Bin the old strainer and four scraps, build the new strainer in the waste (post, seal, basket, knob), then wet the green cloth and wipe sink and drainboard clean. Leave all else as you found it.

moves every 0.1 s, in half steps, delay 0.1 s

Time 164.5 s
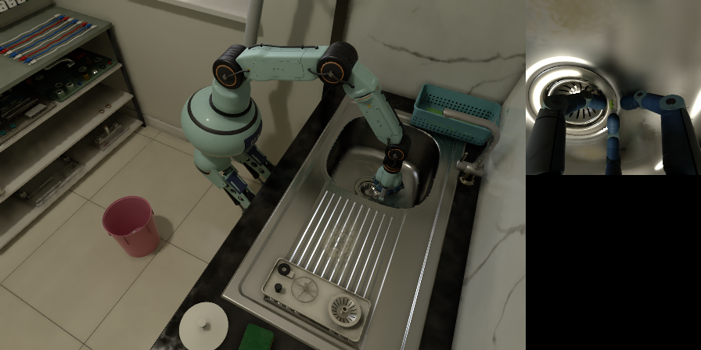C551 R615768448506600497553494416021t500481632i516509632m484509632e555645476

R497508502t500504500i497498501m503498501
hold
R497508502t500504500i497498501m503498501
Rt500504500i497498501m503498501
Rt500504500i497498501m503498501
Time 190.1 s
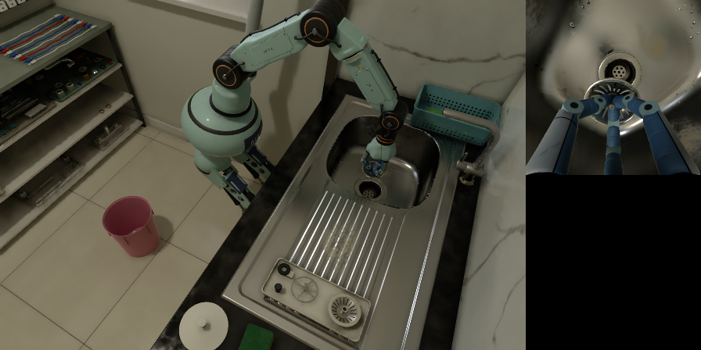C551 R598733452501600500597499476001t500489645i506504645m493505644e539613482

R453402484499504503500
R438408484499506503500
R427420484501508502500
R416436486501510502500
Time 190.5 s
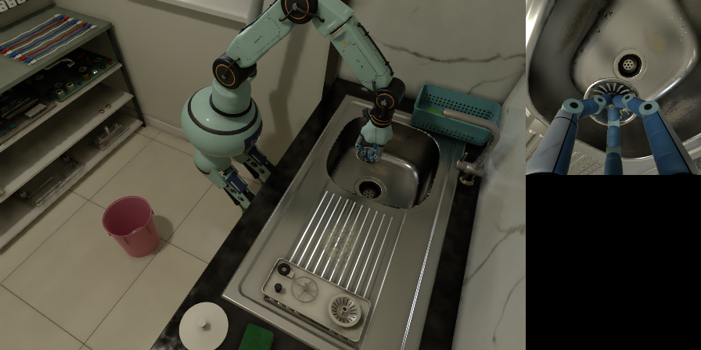C551 R587712448501600500596499472001t500489646i506504645m494504645e526599486

R405456486501514502500i489484489m514492490
R395472485501516502500
R392486484501516502500
R391496483499514503500
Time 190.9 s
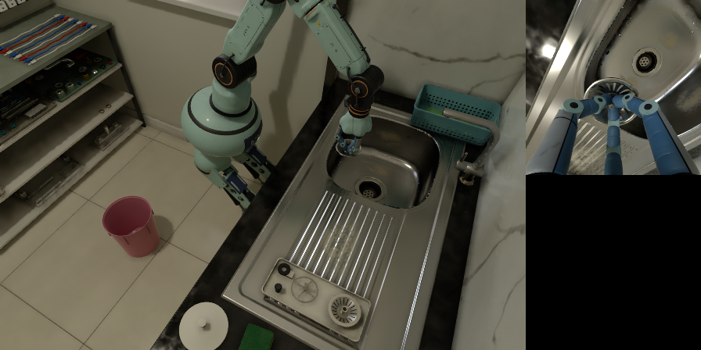C551 R567701445501600500593499463001t500489646i506503645m494504645e511589491

R389500484499514503500
R392500484499514503500t501515491i489484490m513492491
R390500485501514502500
R391500487500514500500
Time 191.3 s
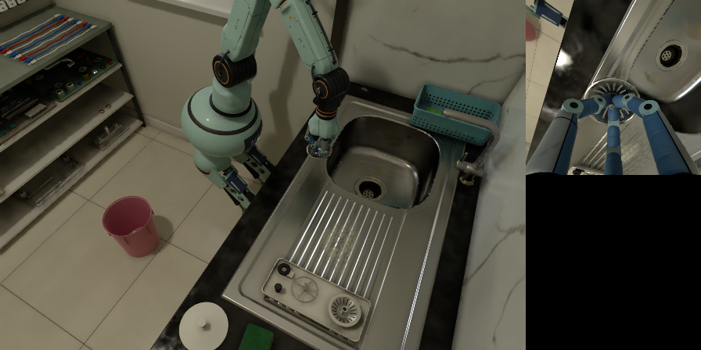C551 R542700441500600500588500453001t500489646i506503645m494504645e500584495

R389500488498514501500
R389500488499514503500
R387500485499516503500
R389502484499514503500
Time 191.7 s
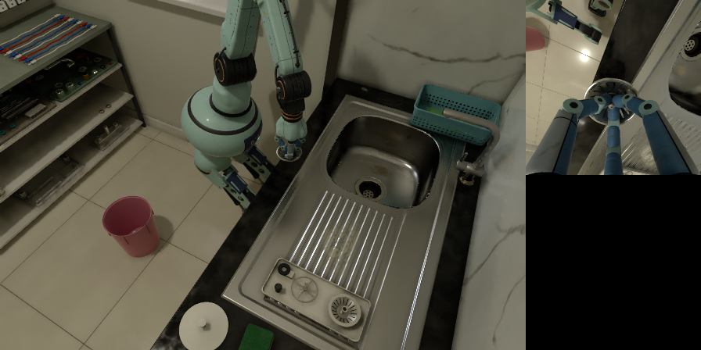C551 R518700439501600500583499444001t500489645i506503645m494504645e493581500

R388502486499514503500t501516491m512492491
R388504489499514503500
R392512491500514504500
R392520496500516504500
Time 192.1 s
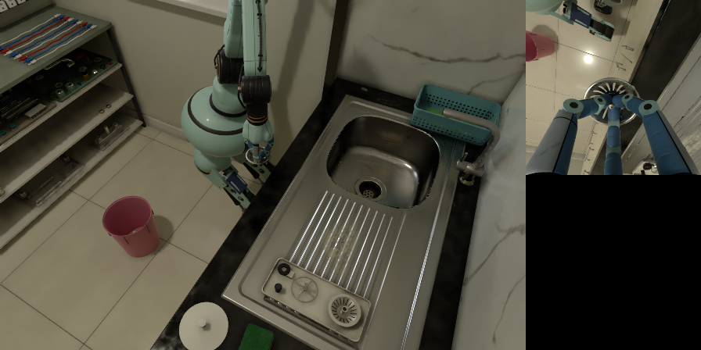C551 R493701436502600500576499435001t500489645i506503645m494504645e490581501

R390526497499516503500t501516491m511492492
R390534497501514502500
R395540501501514502500
R396546507499514503500
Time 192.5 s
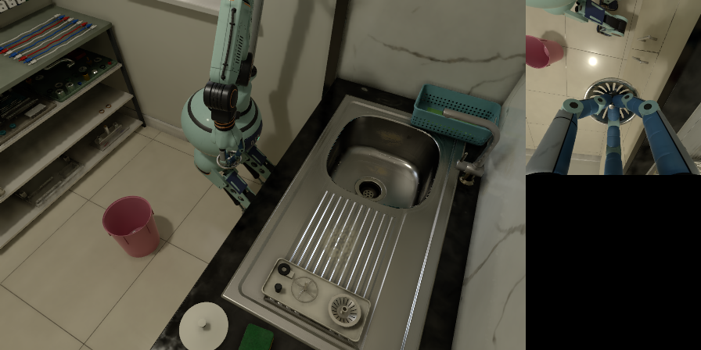C551 R470706435501600500568499427001t500489645i506503645m494504645e487582494

R401554514499514503500
R406560518499514503500
R410564522500512504500
R410568525500512504500
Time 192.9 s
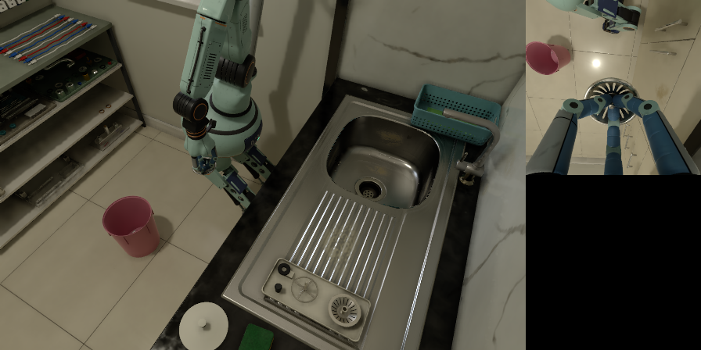C551 R448717438501600500560499420001t500489645i506503645m494504645e478585480

R409568523499514503500
R409570523501514502500t501516491i489486490m510491492
R411568524501512502500
R414566525499512503500t501516491
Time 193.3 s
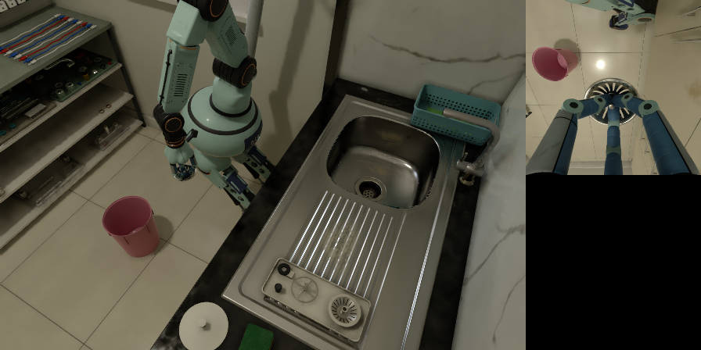C551 R428732443501600500552500414001t500489645i506503645m494504644e461593467

R413568523499514503500t501516491
R415570522499514503500t501516491
R414570525499512503500t501516491
R415570526501512502500t501516491m509491493
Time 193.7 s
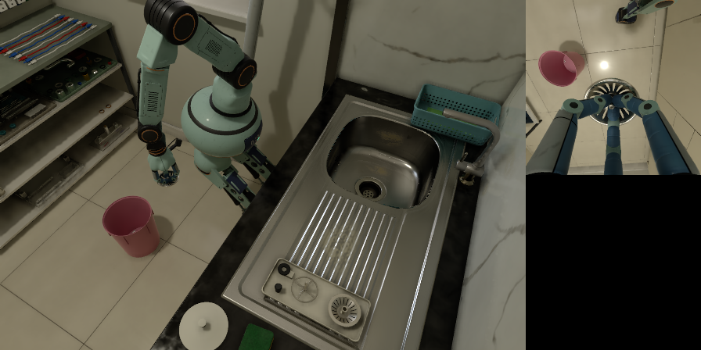C551 R410747448501600500543500410001t500489645i506503645m494504644e440604460

R415572526501514502500t501516491i489486491
R417574525499514503500t501516491
R418574527499512503500t502516491
R421574528500512500500t502516491
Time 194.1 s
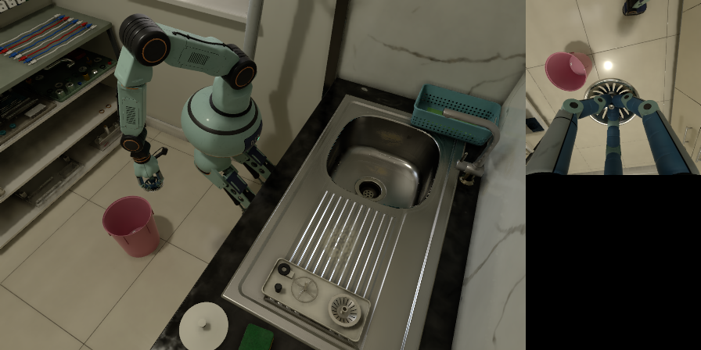C551 R391763454500600500534500406001t500489645i506502645m494504645e421618460

R423578531500512500500t502516491
R424578533499510503500t502516491
R428578535499510503500t502516491
R432578535501510502500t502516491
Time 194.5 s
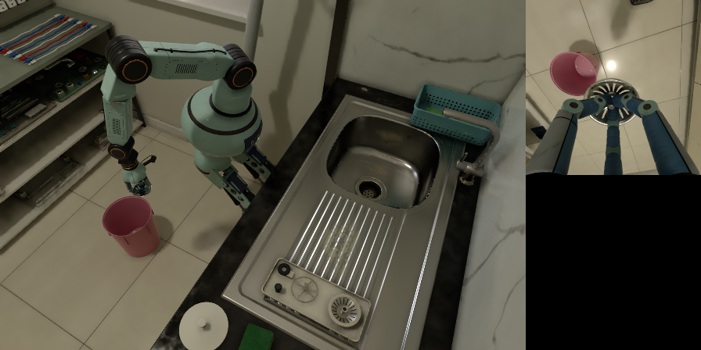C551 R374779461501600500526500403001t500489645i506502645m493504645e404635464

R434578538501510502500t502516491i490487491
R434578541499510503500t502516491
R435580542499510503500t502516491m509491493
R435582542499510503500t502516490
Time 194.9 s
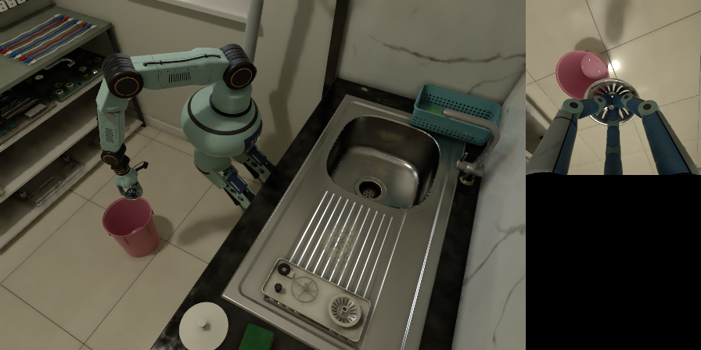C551 R359796469501600500518500402001t500489645i506502645m493504645e393654472

R434584541499510503500t502516490
R435584540501510502500t502516490
R434584541501512502500t502516491
R437580539499510503500t502516491
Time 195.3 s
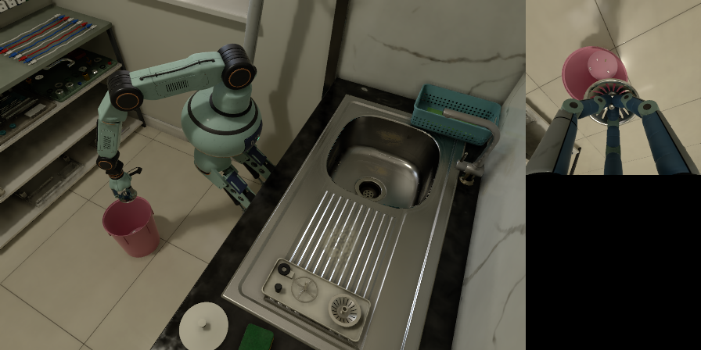C551 R345815478501600500511500401000t500489645i506502645m493504645e386676482

R451564530499508503500t502516491
R465542519499506503500t502516491
R482520509t502516491
R492508502t502516491
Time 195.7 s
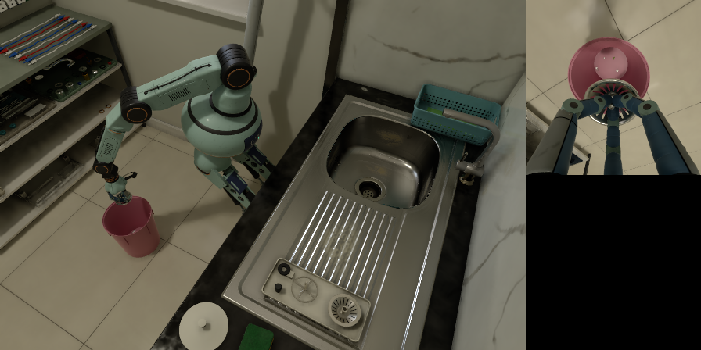C551 R334828485501600500504500400000t500489645i506502645m493504645e386697492

Rt502516491
R500500500t502516491
R500500500500500500500t501512494i491492494m507493495
Rt500504498i497497498m502498498
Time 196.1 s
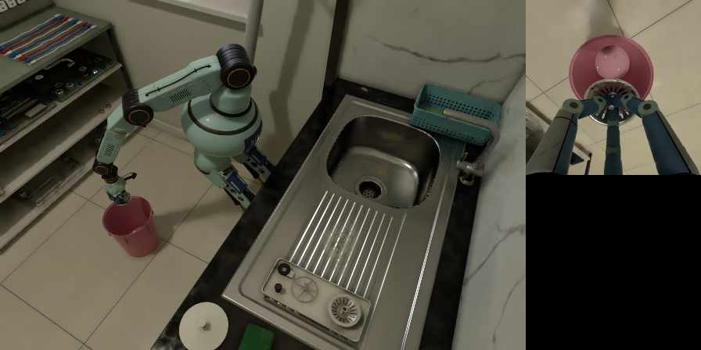C551 R333829485500600500504500400000t500489645i506502645m493504645e387698492

Rt500499500i501500500m499501500
Rt500497500i503501500m497502500
Rt500495500i505502500m496502500
Rt500485500i516509500m486508500
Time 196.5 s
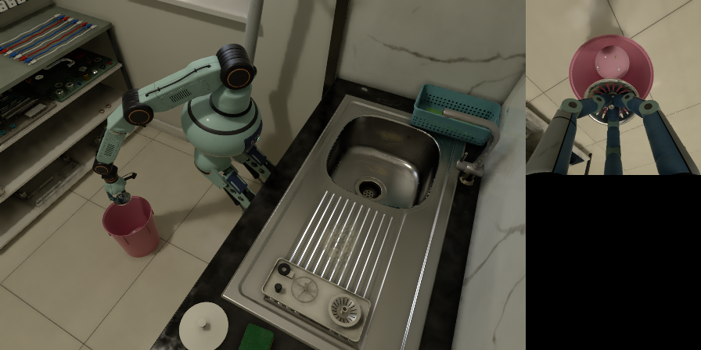C551 R333829485500600500504500400005t500487646i507503645m492505645e387698493

Rt500484500i516510501m487507501
Rt500492500i511507501
Ri504503501
Rt500502501m498501501
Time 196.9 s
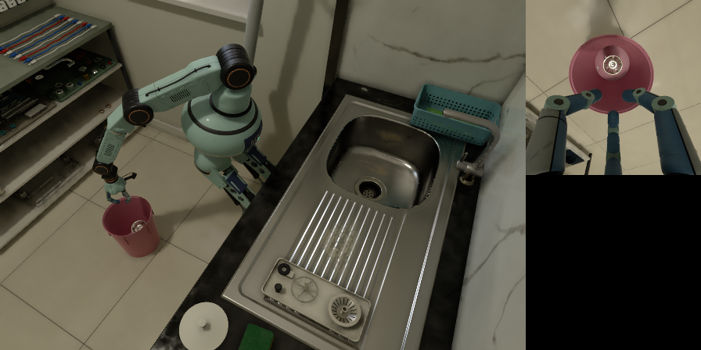C551 R333829485500600500504500400036t500472646i522512646m479512646e387698492

hold
hold
hold
hold
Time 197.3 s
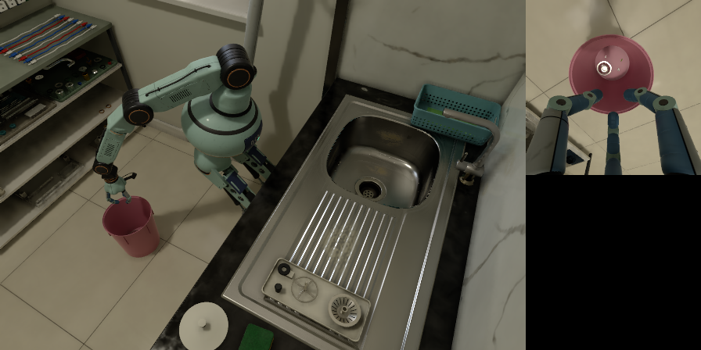C551 R333829485500600500504500400036t500474647i523513646m477513646e387698492

hold
hold
hold
hold
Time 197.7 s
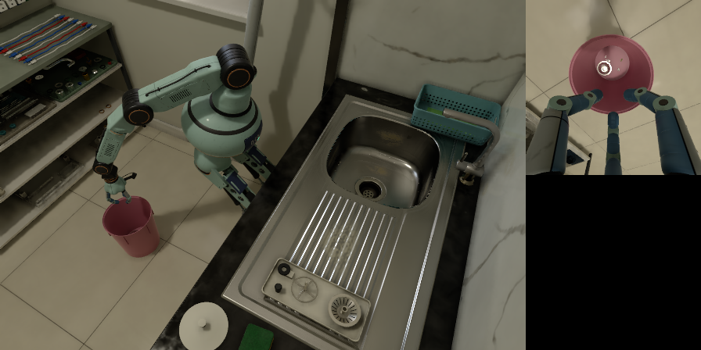C551 R333829485500600500504500400036t500474647i523513646m477513647e387698492

hold
hold
R517480490500496500500t500498500i501501500m499501500
R534460479500492500500
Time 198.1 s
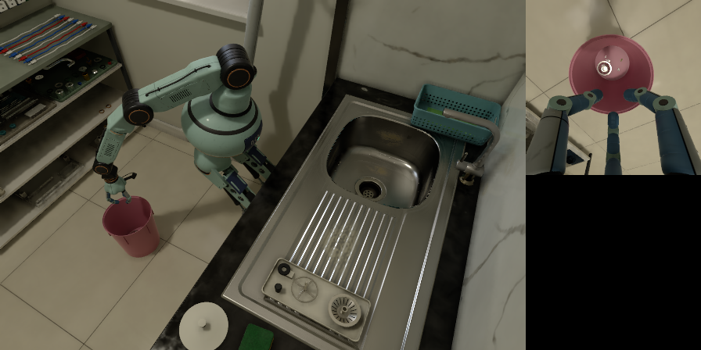C551 R333829485500600500504500400036t500474647i523513646m477513647e387698492

R548440471500488500500
R555428464502484499500i501501500
R557420463502484499500
R560418463499484498500
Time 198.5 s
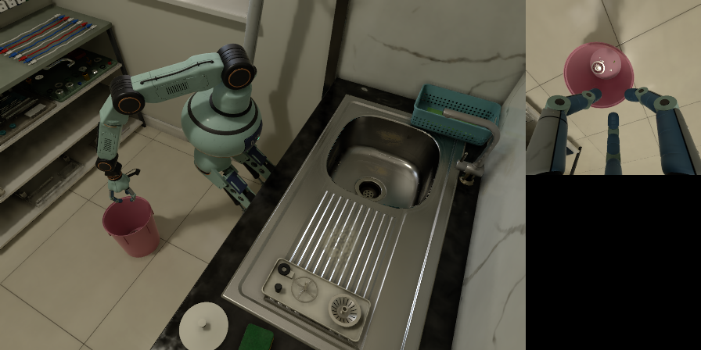C551 R344815478499600500515500401040t500472647i524514646m476514647e386679484

R561418465499482498500
R562418464501482497500
R563416461501484497500
R561416462501484497500
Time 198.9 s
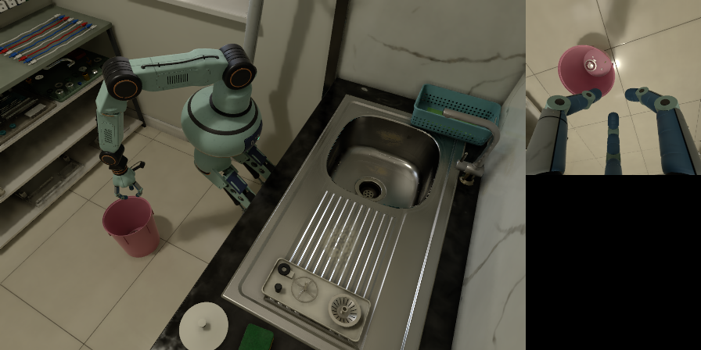C551 R358796470499600500527500404040t500472647i524514646m476514647e391656474

R563416461501482497500
R564420463501482497500
R565422465501484497500
R567426468499484498500
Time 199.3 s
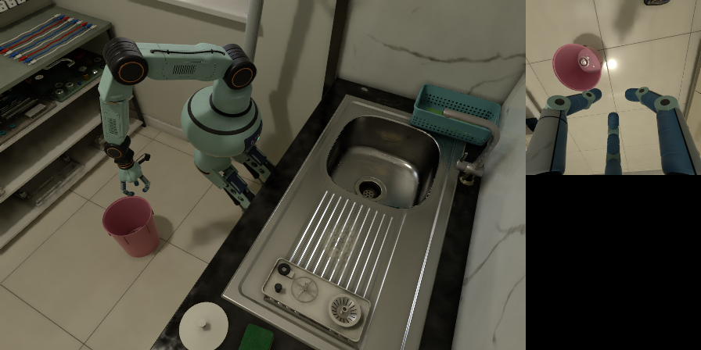C551 R372778462499600500539501408040t500472647i524514646m476514647e402636467

R568426470499482498500
R570426469501480497500
R572428468501480497500
R573430469501478497500
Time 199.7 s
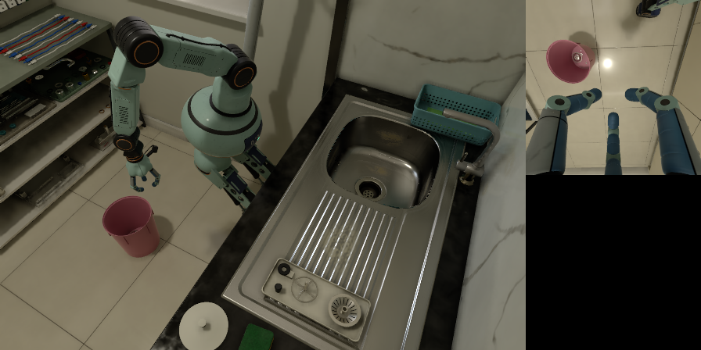C551 R387761455499600500552500414040t500472647i524514646m476514647e417619462

R578430471501476497500
R578432471499478498500
R579432472499478498500
R582432473502478499500
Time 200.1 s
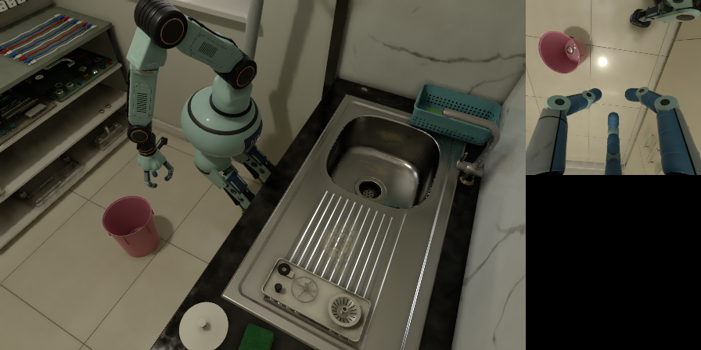C551 R404746449499600500566500425040t500472647i524514646m476514647e436605462

R579430472502478499500
R577432472501478497500
R577436472501478497500
R578436471499478498500
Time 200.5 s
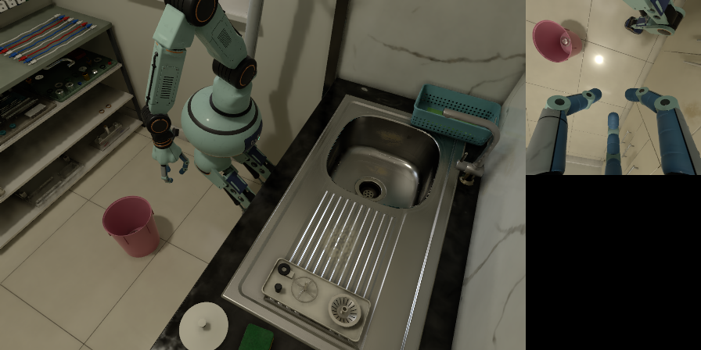C551 R422730443499600500577500437040t500472647i524514646m476514647e456594467

R581434471499478498500
R583432470501478497500
R581436471501478497500
R583436470499476498500
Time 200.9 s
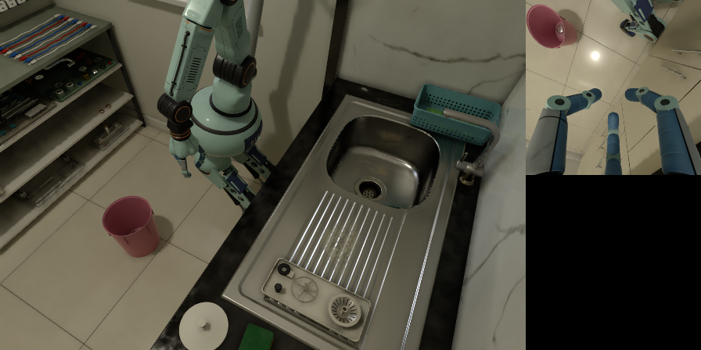C551 R440716437499600500587501451040t500472647i524514646m476514647e473586478

R585440471499476498500
R589444469501476497500
R589450469501478497500
R594452466501478497500
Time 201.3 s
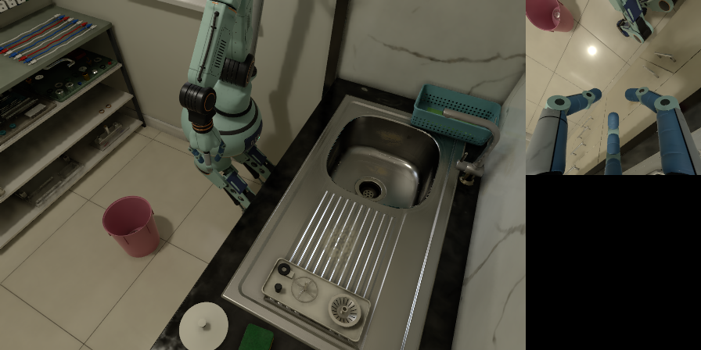C551 R459703431499600500595501467040t500472647i524514646m476514647e484582490

R596462465501478497500
R599470463501478497500
R603480461501478497500
R601488459499480498500
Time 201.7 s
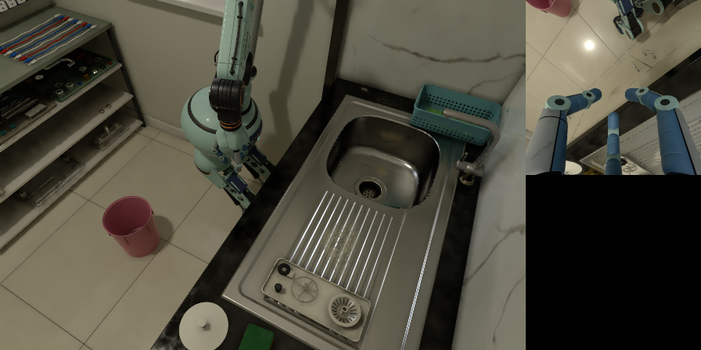C551 R481695424499600500599501484040t500472647i524514646m476514647e489582494

R600492457499482498500
R604496455501482497500
R605500457501480497500
R605500461499480498500
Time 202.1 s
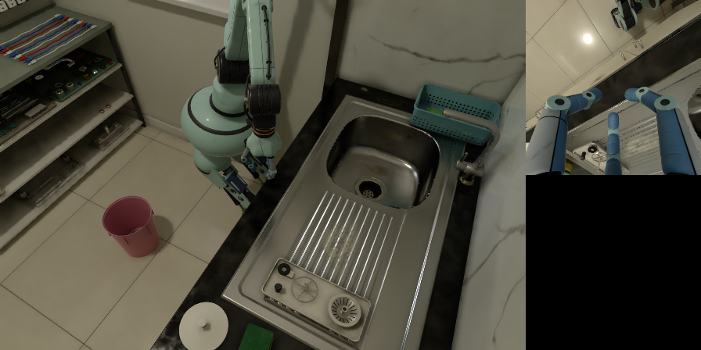C551 R503693415499600500600501498040t500472647i524514646m476514647e493584489

R604500462499482498500
R603502461501482497500
R603502458501480497500
R602502456499480498500
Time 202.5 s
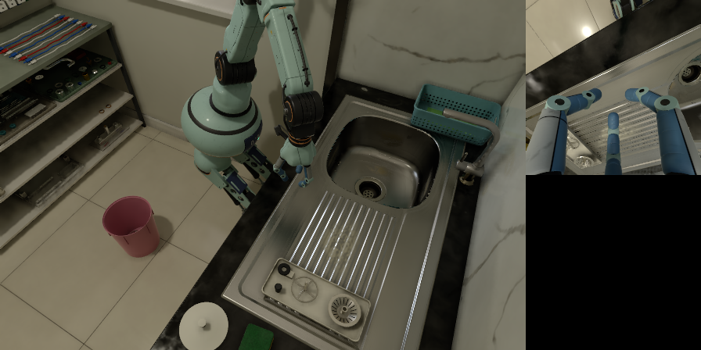C551 R526693407499600501599501513040t500472647i524514646m476514647e500589480

R606502454498480497500
R600502457498482497500
R581500467499486498500
R552500478499490498500
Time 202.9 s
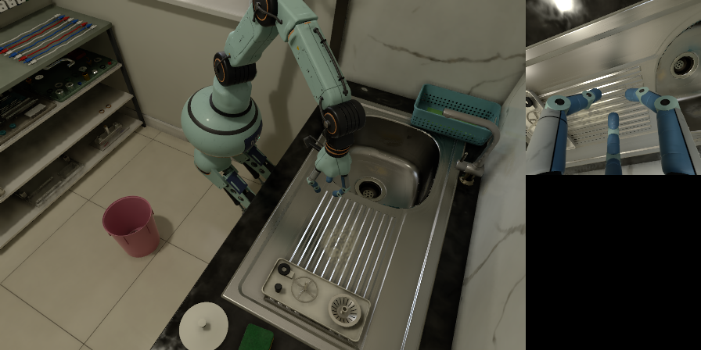C551 R548693398499600500596501527040t500472647i524514646m476514647e509598470

R525500487
R507500496
hold
hold
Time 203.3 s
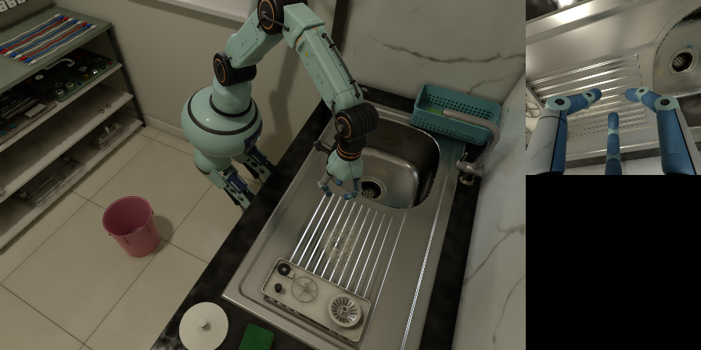C551 R553693396500600500595500530040t500472647i524514646m476514647e512601467

hold
B500498500
B500494500
B501489500
B501484500
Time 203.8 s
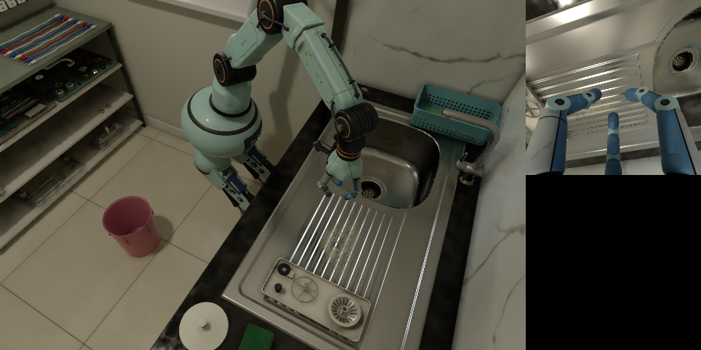C551 R553693396500600499595500530040t500472647i524514646m476514647e512601466

B501480500
B501477500
B501474500
B501471500
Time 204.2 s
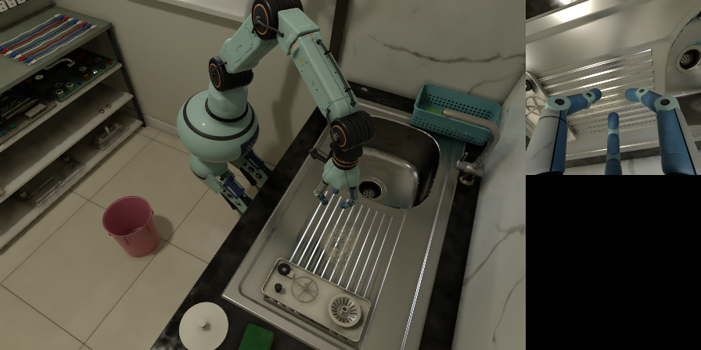C551 R549693388500600499595500530040t500472647i524514646m476514647e508601459

B501468500
B501465500
B501464500
B502463500
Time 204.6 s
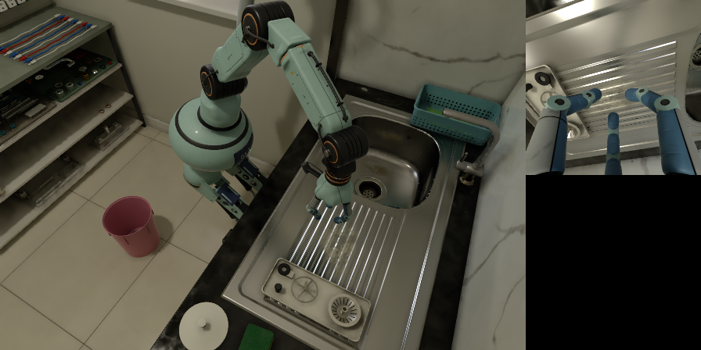C551 R543693375500600500595500530040t500472647i524514646m476514647e502601446

B502464500
B501464500
B501463500
B502464500
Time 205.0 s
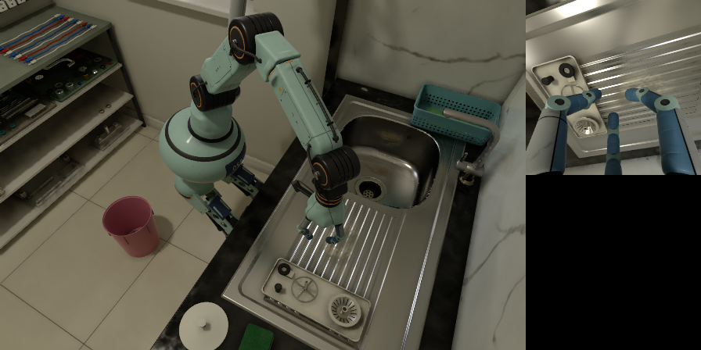C551 R536693360500600500595500530040t500472647i524514646m476514647e495601432

B502467500
B501470500
B501472500
B501475500
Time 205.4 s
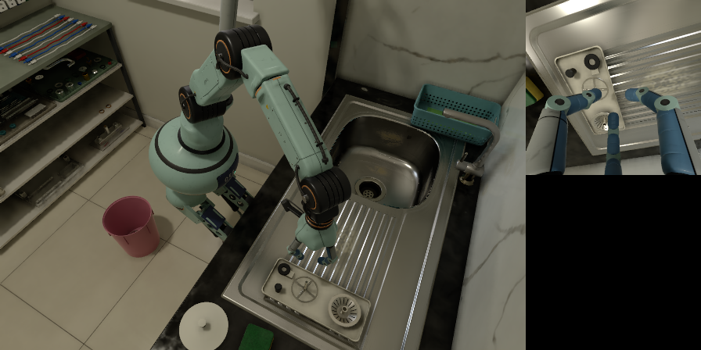C551 R530693347500600500595500530040t500472647i524514646m476514647e489601418

B501478500
B501482500
B500486500
B500491500
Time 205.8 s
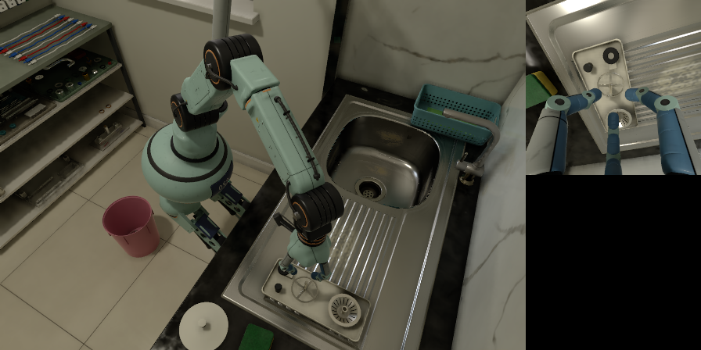C551 R525693338500600500595500530040t500472647i524514646m476514647e485601409

B500495500
hold
hold
hold
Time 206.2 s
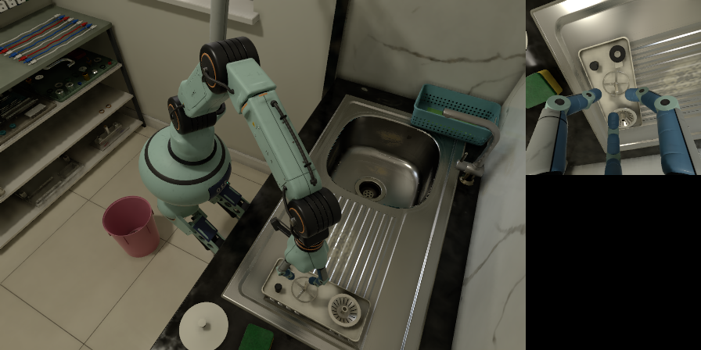C551 R524693335500600500595500530040t500472647i524514646m476514647e483601407

R504510500t500506500i496498500m504497500
R510524496
R513538494t500506500i496498500m504497500
R515544493t500504500i496498500m504498500
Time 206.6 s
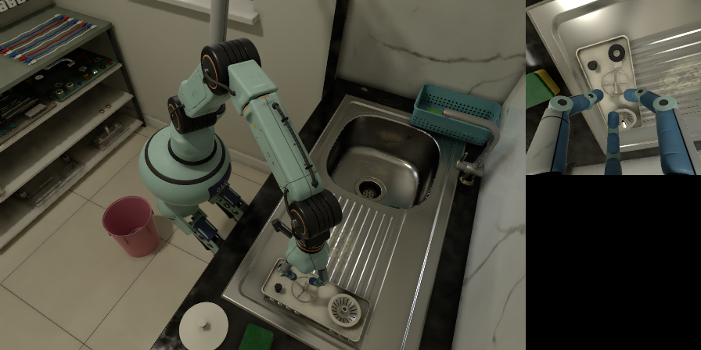C551 R525696335500600500595500530033t500476647i522513646m479512647e484602406

R513540494t500502499i498499499m502499499
R508532498t500506498i493496497m508496497
R503526498500500500500t500502499i498499499m503499499
R502522499t500505498i495497498m506497498
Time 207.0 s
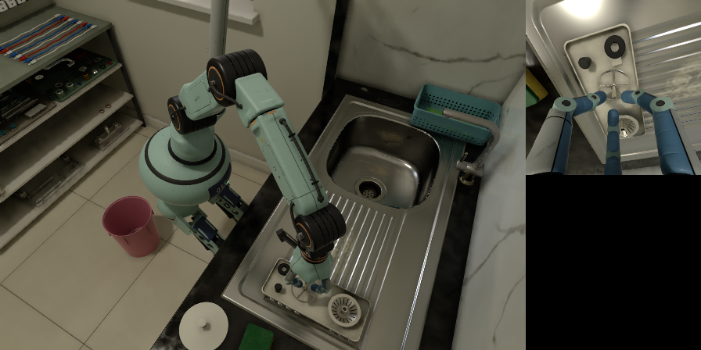C551 R528704334500600500595500530024t500481646i518511645m483510646e487606402

R500520500t500507497i492495496m508495496
R500518500t500497502i502501502m497502502
R500516500i504502503
R500512500
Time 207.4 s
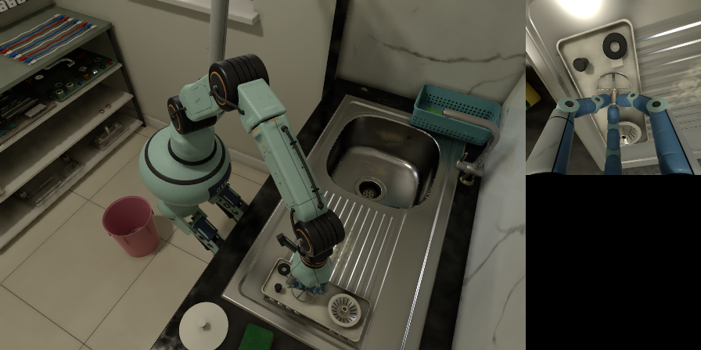C551 R528709334500600500596500530011t500486644i512507643m489506643e488608401

Rt500498500
hold
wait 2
Rt500504500i496498500m504497500
hold
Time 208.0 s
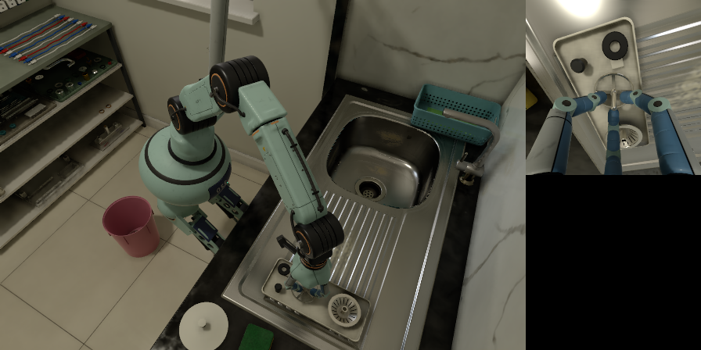C551 R528710334500600500596500530023t500480646i517510646m483510647e488609401

Rt500504500i496498500m505497500
Rt500504500i496497500m505497500
Rt500504500i496498500m505497500
Rt500504500i496497500m505497499
